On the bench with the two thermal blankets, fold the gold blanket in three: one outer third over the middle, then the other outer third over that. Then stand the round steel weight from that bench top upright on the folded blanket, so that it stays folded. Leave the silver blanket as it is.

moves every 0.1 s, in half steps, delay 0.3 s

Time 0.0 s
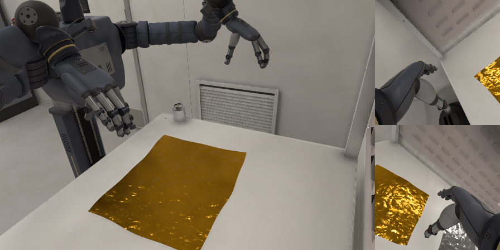C530 R453565373500600500586500450096t515488623i521606624m504606625r487607622l472604602e367561363 L540568460500600500414500550096t515512623i521394624m504394625r487393622l472396602e516558544

hold
Lm500502500
Li498500500m500519499r500511501l500502501
Li496500500m500544485r500542494l502524507
Li495500500m501555462r502563467l506554496
Lm502540457r503550448l507560468
Li498500500m502517470l505538455
Lm501504488l501511465
Lm500501494l500500486
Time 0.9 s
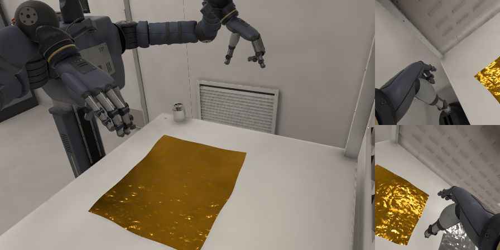C530 R453565372500600500586500450096t515488623i521606624m504606625r487607622l472604602e367561363 L540568460500600500414500550073t515512623i516396624m505453591r489457590l477451597e516558544

Lm500500495r500499495l500499494
L493510495
L483528485r500500498
L470552475500498500500r500500499
L460572465
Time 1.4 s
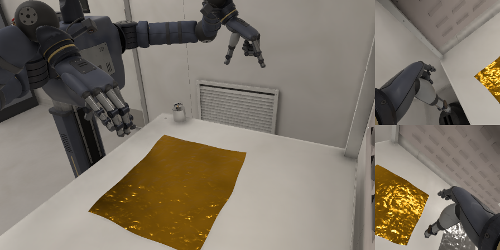C530 R453565373500600500586500450096t515488623i521606624m504606625r487607622l472604602e367561363 L540569459500600500414500550072t515512623i515394624m506457575r490460567l479461560e516558543

L452584459500498500500
L450586456499498498500
L451586457499498498500
L451588457500496500500e491540469
L453584460
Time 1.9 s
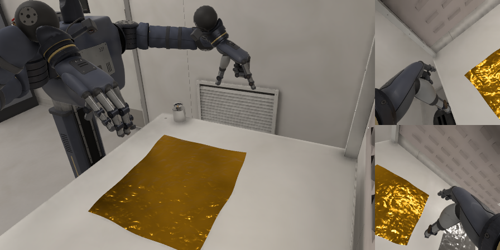C530 R453565372500600500586500450096t515488623i521606624m504606625r487607622l472604602e367561363 L529587450500600500413501549072t515512623i515394624m506457574r490460566l479461560e514568538

L460576465
L469570474
L477566480499498498500
L483564488
L487566490
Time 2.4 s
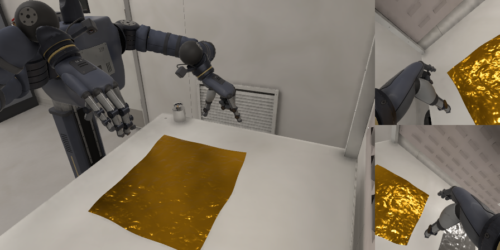C530 R453565372500600500586500450096t515488623i521606624m504606625r487607622l472604602e367561363 L519607441500600500412500547072t515512623i515394624m506457574r490460566l479461560e512576531

L492564493
L495556497e491520502
L497536500
L500516500
hold
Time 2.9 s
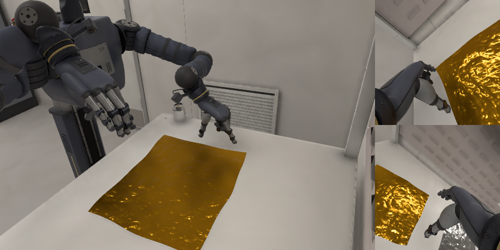C530 R453565372500600500586500450096t515488623i521606624m504606625r487607622l472604602e367561363 L515625438501600500412501547072t515512623i515394624m506457574r490460566l479461560e508587529

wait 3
L501502502
L502512503
L505522503501498502500
L505518503
L501510502
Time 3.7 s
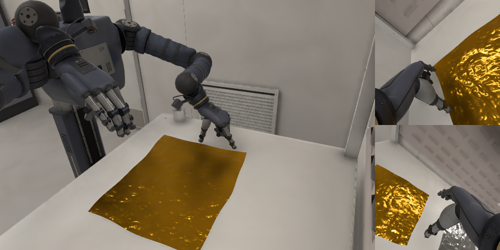C530 R453565372500600500586500450096t515488623i521606624m504606625r487607622l472604602e367561363 L515628438501600499412501547072t515512623i515394624m506457574r490460566l479461560e508588530

hold
L498504501
L500508500
hold
hold
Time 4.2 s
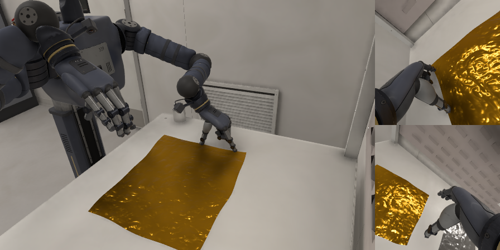C530 R453565372500600500586500450096t515488623i521606624m504606625r487607622l472604602e367561363 L515631438500600500411500546072t515512623i515394624m506457574r490460566l479461560e507589530

L498508501
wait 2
Lt500498500i500501500
Lt500494502i500505502m500500499r500500499l500499499
L501510502t500485504i500514504m500500497r500500497l501500497
Ll501500497
Lt501499500i500504501m500500501r500500501l500500501
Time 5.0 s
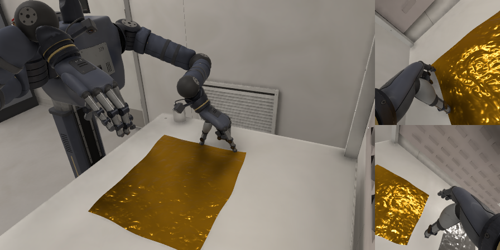C530 R452565373500600500586500450096t515488623i521606624m504606625r487607622l472604602e367561363 L515631438500600500411500546072t514513623i515395624m506456574r490460566l478461560e507589530

L500512503500500500500t501498501i500505501m500500501r500500501l500500501
Lt501495501i500507501m500500497r500499498l500499498
Lt501492502i501508501m500500497r500500497
L500510503i501507501m500500497r500500497
Lm500500497r500500497l501499498
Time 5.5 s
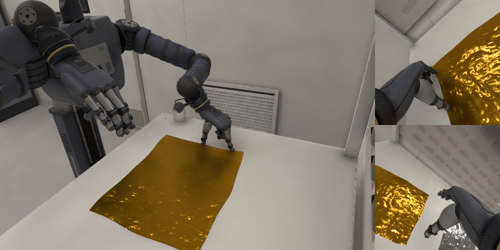C530 R452565373500600500586500450096t515488623i521606624m504606625r487607622l472604602e367561363 L516630438501600499411501546062t514508624i515406627m506456572r490460564l479461558e507589530

Lm500500497l501499498
Lm500500497r500500497l500499498
L498512501m500500497l500500498
L498510501m500500497r499499497l500500498
Li500500499l500499498
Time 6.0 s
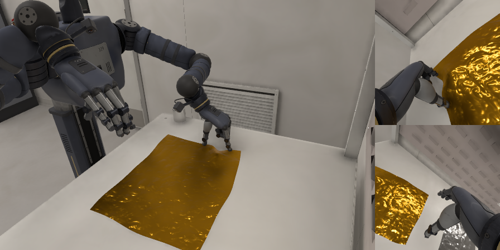C530 R452565373500600500586500450096t515488623i521606624m504606625r487607622l472604602e367561363 L516630438501600499411502546054t515503625i515413628m506456567r491459560l479459554e507589530

Lt501496501m500499498
Lr500499499
Lm500499499
Li500499499r500498499
Li500499499
Li500499499
Li500500499
Lt501496501
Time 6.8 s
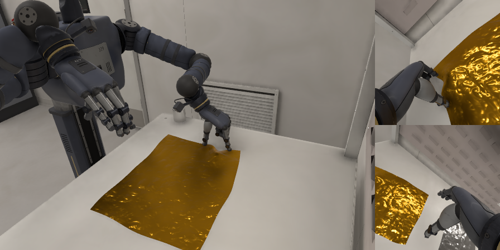C530 R452565373500600500586500450096t515488623i521606624m504606625r487607622l472604602e367561363 L515630438501600499411501546052t514502626i515414628m506455563r490457556l478458551e507589530

hold
L500510503i501500499
hold
Li500500499
hold
Li500499499
Li500499499
L501508502i500499499
Li500499499
hold
Li500498499
Li500498499
Li500498499
Lt500496500i500499499
L498510501t500495501i500500499
hold
Li500500499
hold
Li500499499
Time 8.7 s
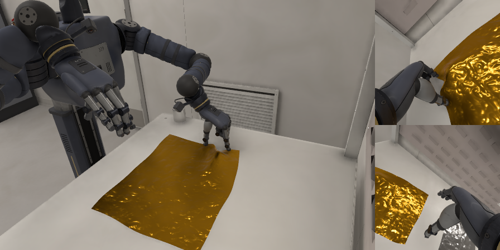C530 R452565373500600500586500450096t515488623i521606624m504606625r487607622l472604602e367561363 L515630438501600499411501546047t514498626i515417629m506455563r490457556l478458551e507589530

Li500499499
Li500498499
Li500498499
L501512502i500498499
Li500498499
Li500498499
Li500498499
Li500498499
Li500498499
Li500498499
Ri499500500m500491500r500498500 Li500498499
Ri497500500m500470494r500475500l501490505 Li500498499
Ri495500500m501448474r501445484l504460505 Li500498499
Ri495500500m502450454r502442458l507438483 Li500498499
Rm502471458r502463448l506449456 Li500498499
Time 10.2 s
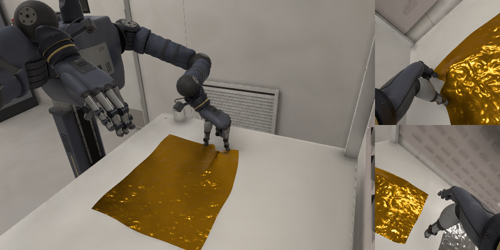C530 R452565373500600500586500450096t515488623i520606624m504593624r487599622l472602604e367561363 L515630438501600499411501546046t514498627i515419629m506455563r490457556l478458551e507589530

Rr501489463l503477457 Li500498499
Rl500498475 Li500498499
Rm500500498r501500495l500501494 Li500498499
Rm500500499l501500498 Li500498499
Rl501500498 Li500498499
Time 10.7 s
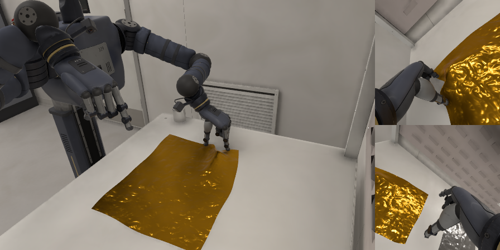C530 R452565373500600500586500450072t515488623i515605624m506543575r489540568l479538564e367561363 L515630438501600499411501546046t514498627i515419629m506455563r490457556l478458551e507589530

R500516497 Li500498499
R498538494 Li500498499
R494564489500498500500 Li500498499
R492584486 Li500498499
R491596482500498500500 Li500498499
R491600482 Li500498499
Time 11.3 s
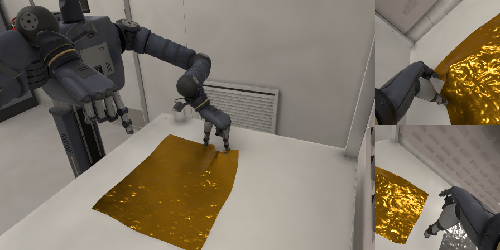C530 R452569372500600500586500450072t515488623i515605624m506544574r491540566l479538560e365561363 L516630438501600499411501546046t514498627i515419629m506455563r490457556l478458551e507589530

R492598483499498498500 Li500498499
R490598485 Li500498499
R492588486500498500500 Li500498499
R494576489 Li500498499
R497568492 Li500498499
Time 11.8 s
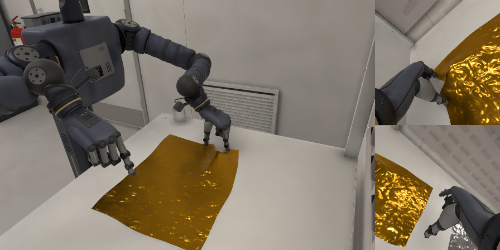C530 R449593368500600500587500451072t515488623i515605624m506544574r491540566l479538560e350562367 L515630438501600499411501546046t514498627i515419629m506455563r490457556l478458551e507589530

R498566494499500498500 Li500498499
R499564496 Li500498499
R499562496 Li500498499
R500556497 Li500498499
R502550499 Li500498499
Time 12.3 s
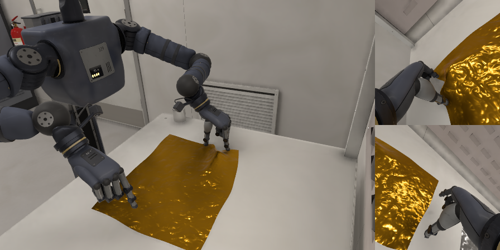C530 R447615365501600499588499452072t515488623i515605624m506544574r491540566l479538560e345562368 L515630438501600499411501546046t514498627i515419629m506455563r490457556l478458551e507589530

R503532500 Li500498499
Li500498499
Li500498499
Li500498499
Li500498499
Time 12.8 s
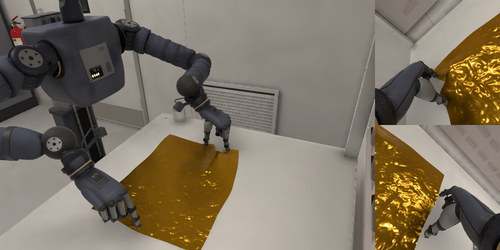C530 R447627365501600499588499452072t515488623i515605624m506544574r491540566l479538560e346565368 L515630438501600499411501546046t514498627i515419629m506455563r490457556l478458551e507589530

Li500498499
Li500498499
R503500498 Li500498499
Li500498499
Li500498499
Li500498499
Li500498499
Li500498499
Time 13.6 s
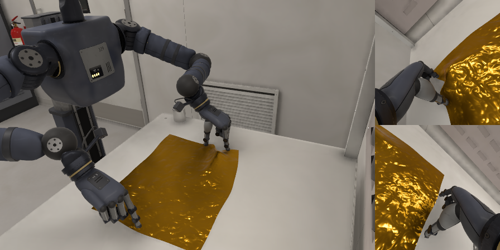C530 R447627365501600499588499452072t515488623i515605624m506544574r491540566l479538560e346565368 L515630438501600499411501546046t514498627i515419629m506455563r490457556l478458551e507589530

Li500498499
Li500498499
Li500498499
Li500498499
Li500498499
Li500498499
Li500498499
Li500498499
Li500498499
Li500498499
Li500498499
Li500498499
Li500498499
Li500498499
Li500498499
Li500498499
Li500498499
Li500498499
Li500498499
Li500498499
Li500498499
Li500498499
Li500498499
Li500498499
Li500498499
Li500498499
Li500498499
Li500498499
Li500498499
Li500498499
Li500498499
Li500498499
Li500498499
Li500498499
Li500498499
Li500498499
Li500498499
Li500498499
Li500498499
Li500498499
Li500498499
Li500498499
Li500498499
Li500498499
Li500498499
Li500498499
Li500498499
Li500498499
Li500498499
Li500498499
Li500498499
Li500498499
Li500498499
Li500498499
Li500498499
Li500498499
Li500498499
Li500498499
Li500498499
Li500498499
Li500498499
Li500498499
Li500498499
Li500498499
Li500498499
Li500498499
Li500498499
Li500498499
Li500498499
Li500498499
Li500498499
Li500498499
Li500498499
Li500498499
Li500498499
Li500498499
Li500498499
Li500498499
Li500498499
Li500498499
Li500498499
Li500496499
Lt501501500i500493499m500500502r500501502l500501501
Lt501507499i500484498m500500505r500501504l501503503
Lt501511497i500478496m500502508r500503507l501502507
Lt501511497i500479495m500501509r500502507
Lt500509498i500486496m500500506r500501505l500500504
L498506501t500506498i500494498
Lm500500501r500500502l500500501
Li500501500
Lt501500500i500502501
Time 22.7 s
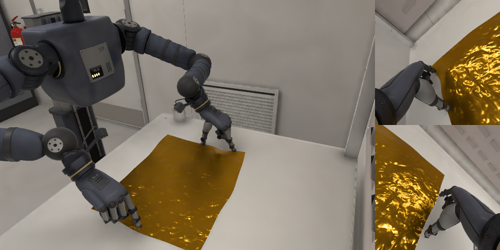C530 R448627365501600499588499452072t515488623i515605624m506544574r491540566l479538560e346565368 L516631438500600500411500546070t515511623i515396624m506456573r490460565l479461558e507589530

Li500503501
Lt501499501
Lt501498501
Lt501497501
hold
Lt501497501i501502501
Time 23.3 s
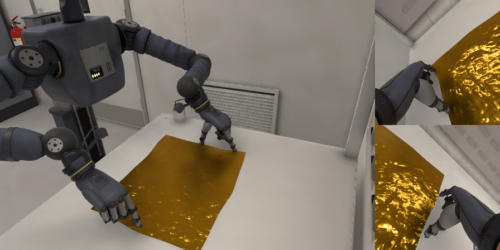C530 R448627365501600499588499452072t515488623i515605624m506544574r491540566l479538560e346565368 L515631438500600500411501546072t515513623i515396624m506456574r490460566l479461559e507589530

hold
Lt501496501
hold
Lt501496500
Lt501496500
Lt501496500
hold
Lt500498501i500501500
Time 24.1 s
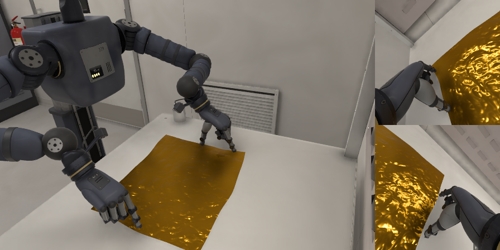C530 R448627365501600499588499452072t515488623i515605624m506544574r491540566l479538560e346565368 L515631438500600500411501546068t516510623i515397625m506456574r490460566l479461559e507589530

hold
hold
hold
Li500497499
Li500496499
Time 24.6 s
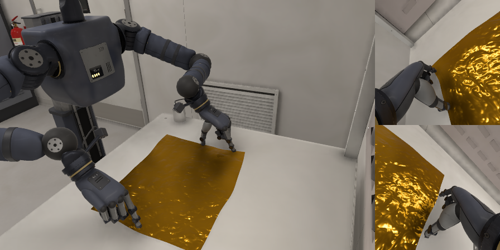C530 R448627365501600499588499452072t515488623i515605624m506544574r491540566l479538560e346565368 L515631438501600499411501546064t516507624i515399625m506456574r490460566l479461559e507589530

Li500496499
Li500496499
hold
hold
Li499500500
Lt499499500i499500500
